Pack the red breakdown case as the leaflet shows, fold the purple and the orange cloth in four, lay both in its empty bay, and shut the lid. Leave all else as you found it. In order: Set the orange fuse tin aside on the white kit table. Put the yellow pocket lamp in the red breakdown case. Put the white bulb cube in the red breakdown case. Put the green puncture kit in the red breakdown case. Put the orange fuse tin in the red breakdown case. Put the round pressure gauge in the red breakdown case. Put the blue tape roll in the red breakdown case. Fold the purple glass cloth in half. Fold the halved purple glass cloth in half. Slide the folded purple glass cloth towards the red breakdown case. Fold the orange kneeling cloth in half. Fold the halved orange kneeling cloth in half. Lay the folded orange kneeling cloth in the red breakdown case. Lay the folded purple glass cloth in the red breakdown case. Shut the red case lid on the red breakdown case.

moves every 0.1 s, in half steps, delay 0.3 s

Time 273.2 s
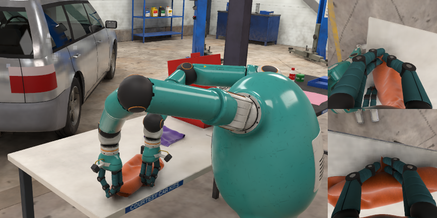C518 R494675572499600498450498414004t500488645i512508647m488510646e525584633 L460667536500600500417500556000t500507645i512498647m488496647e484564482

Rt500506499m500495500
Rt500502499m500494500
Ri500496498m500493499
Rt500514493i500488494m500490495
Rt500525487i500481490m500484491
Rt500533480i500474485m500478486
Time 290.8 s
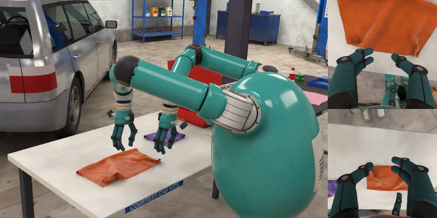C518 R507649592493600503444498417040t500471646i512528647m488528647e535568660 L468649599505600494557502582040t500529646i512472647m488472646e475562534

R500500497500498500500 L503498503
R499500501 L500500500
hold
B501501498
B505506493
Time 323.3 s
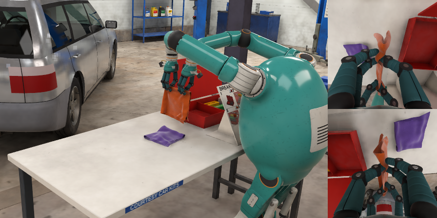C518 R530626718485598511429497429000t500501643i512514643m488512647e604559748 L512627737499600498570502571000t500498642i512485643m488487647e517555666

hold
hold
hold
hold
hold
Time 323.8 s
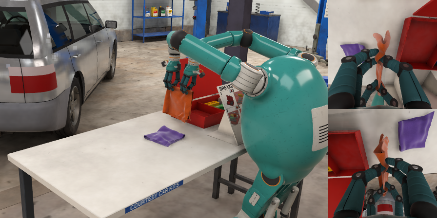C518 R533626721485598511429497429000t500501643i512514643m488512647e607559751 L514627740499600498571502571000t500498642i512485643m488487647e519555668

hold
R500500500 L500500500500500500500
hold
hold
Rt500522485
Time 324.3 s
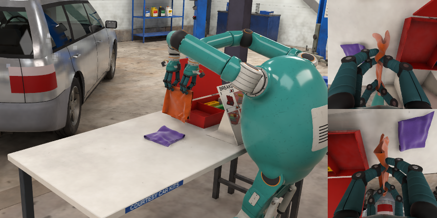C518 R533626721485598511429497429000t500501643i512514643m488512647e607559750 L514627740499600498571502571000t500498642i512485643m488487647e519555668

hold
hold
hold
hold
hold
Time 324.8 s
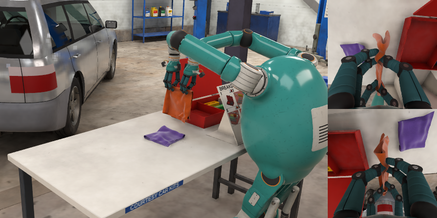C518 R533626721485598511429497429000t500501643i512514643m488512647e607559750 L514627740499600497570502571000t500498642i512485643m488487647e519555668

hold
hold
hold
hold
hold
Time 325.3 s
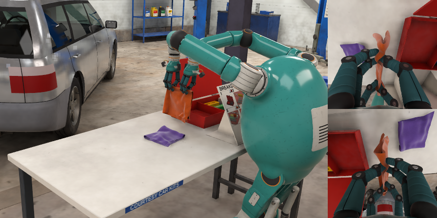C518 R533626721485598511429497429000t500501643i512514643m488512647e607559750 L514627740499600497570502571000t500498642i512485643m488487647e519555668

hold
hold
hold
hold
R504524510 L501520513
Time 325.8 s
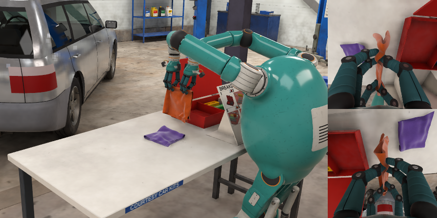C518 R533626721485598511429497429000t500501643i512514643m488512647e607559750 L514627740499600497570502571000t500498642i512485643m488487647e519555668

R509548519 L506542527501502501500
R518562529503502497500 L515556538504502499500
R528558534504502496500 L525552542506500497500
R538554536506500495500 L533548543507500496500
R545550538507500493500e520508528 L539544543509500495500
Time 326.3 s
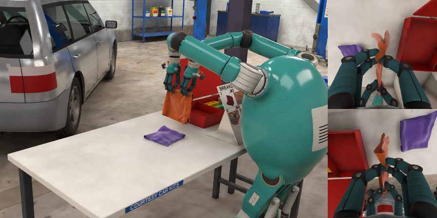C518 R533630723485598511429497429000t500501643i512514643m488512647e607562752 L515632742499600497571502570000t500498642i512485643m488487647e520558671

R547548541507500493500e521504527 L542542543509500492500
R547544541506500492500 L543540545509500492500
R550540544505500493500 L546536548
R551538545503500494500 L547532549506498497500
R553532547504500496500 L550526552506498497500
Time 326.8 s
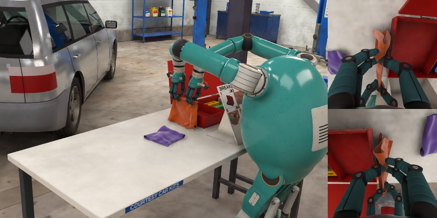C518 R543644734490598517429505430000t500501643i512514643m488512647e611566760 L524645753504600503571495570000t500498642i512485643m488487647e522567680

R556530547504500496500 L550526552504500496500
R554532545503500494500e535502530 L548528551504500496500
R551538545505500493500e528504526 L546532548506500495500
R549542542506500492500e522510521 L544536546510500493500
R547546541508500490500 L543542545510500491500
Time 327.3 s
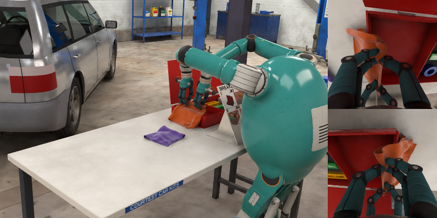C518 R556653747494597521429511430000t500501643i512514643m488512647e620568769 L537654766508599507571489570000t500498642i512485643m488487647e530576691

R545546541512500486500 L540540545513498488500
R545548538516500482500 L537544542516498485500
R541540533516500482500 L533536537518500484500
R535530530514500485500 L528524534516500485500
R534522529512500486500 L527516533515498487500
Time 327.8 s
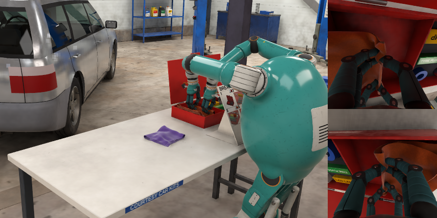C518 R568664759501596528430521431000t500501643i512514643m488512647e625571774 L550664778515598514570479569000t500498642i512485643m488487647e539587698

R534518529512500486500 L527512533513498488500
R531514526511500488500 L527510530512500489500
R529514523511500488500e496502496 L523508528512500489500
R522512515e496500496 L515508519
hold
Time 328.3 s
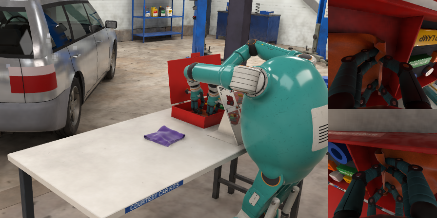C518 R577671768513591540434538435000t500501643i512514643m488512647e624575774 L558671787528592527565462565000t500498642i512485643m488488647e542596700

hold
hold
hold
hold
hold
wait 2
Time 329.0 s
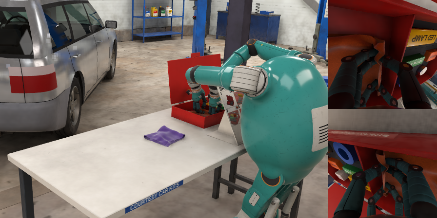C518 R580671771517588544436544437000t500501643i512514643m488512647e623574773 L561672790532590530564456563000t500498642i512485643m488487647e545599701

R507506502 L501504504t500479486
R504504499t500512491i500493498m500482491 L499500501t500489492i500507498m500517492
R502504496t500493500i500501501m500497497 L496500501t500508500i500500501m500503497
R500504494t500479503i500506503m500508499 L493502498t500522503i500495503m500493500
R497506494t500476503i500508503m500510499 L493502498t500524503i500494503m500491500
R495500494t500478503i500508504m500511501 L493496495t500521503i500493503m500489501
R492482485t500491501i500509504m500506501 L488480489t500509501i500493503m500493501
R490462477t500499500i500509503m500502500 L481460485t500502500i500494502m500495501
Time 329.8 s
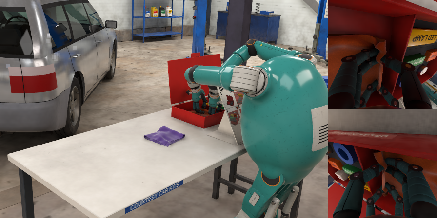C518 R580672770518588544436544437001t500495643i512515644m488512646e622575773 L561672790532590531564456563002t500505643i512484644m488488645e543599700

R487448474i500504501 L478444482t500498500i500498500m500499500
R487442471i500499499 L479440476i500501499m500501500e462448475
R482444468i500497499 L476442473i500502499
R476446465 L470444470499500501500
R467448460491500505500 L464448463491500505500
